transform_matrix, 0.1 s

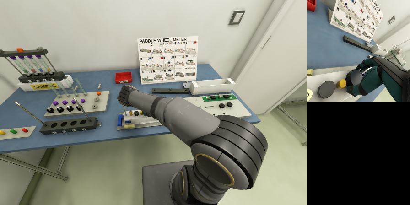R 393 128 65, 0 0 -100, 62 -79 0, 44, tips 13 10 105, 20 66 105, 5 66 105. Base. Head -7 47. Camera 18 149 530, 68 -8 -73, -12 -99 0
matrix: 0.786 0.619 0.000 0.393 0.619 -0.786 -0.001 0.128 0.000 0.001 -1.000 0.065; gripper: 0.044; thumb: 0.013 0.010 0.105; index: 0.020 0.066 0.105; middle: 0.005 0.066 0.105
base: 0.000 0.000 0.000
head: -0.119 0.822

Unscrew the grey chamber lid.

matrix: 0.505 0.863 0.000 0.392 0.863 -0.505 -0.002 0.128 -0.001 0.001 -1.000 0.064; gripper: 0.027; thumb: 0.013 0.021 0.103; index: 0.020 0.061 0.104; middle: 0.005 0.062 0.104
